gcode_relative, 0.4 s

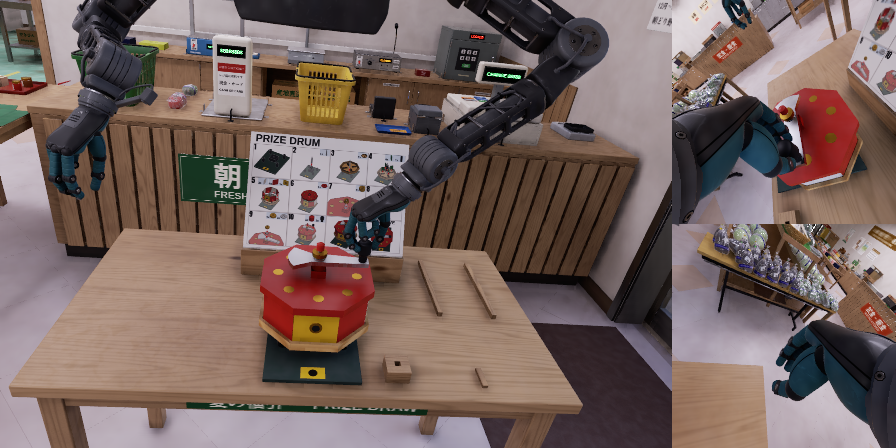R 387 -341 1142, 0 0 -100, 92 -38 0, 22, tips 15 29 124, 24 66 126, 7 65 125, -10 41 66. L 283 177 1036, 0 0 -100, -29 96 0, 23, tips 14 -27 124, 24 -65 126, 6 -66 125, -11 -43 56. Base. Camera 1110 122 1516, -88 -1 -47, -7 99 10

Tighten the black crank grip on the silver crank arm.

T2 G91 G1 X0.8 Y0.6 Z0.0 A0.4 B-0.4 C-23.6 S7.6
T2 M100 (thumb) 0.5 -2.8 -0.8
T2 M100 (index) 0.1 0.7 -1.5
T2 M100 (middle) 0.0 1.0 -0.7
